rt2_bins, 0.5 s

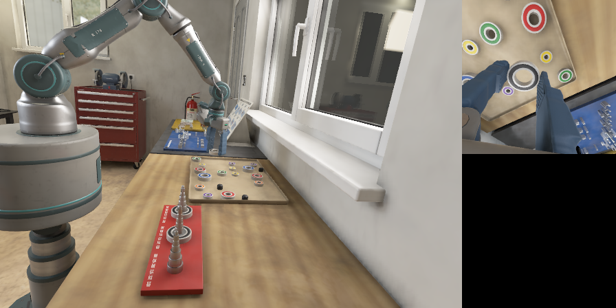R 593 -69 879, -3 10 -99, -37 92 10, 53. Base. Camera 116 -991 1156, 51 81 -27, 86 -51 9

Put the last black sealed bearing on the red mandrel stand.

0 77 47 141 128 128 94 134 128 128 128
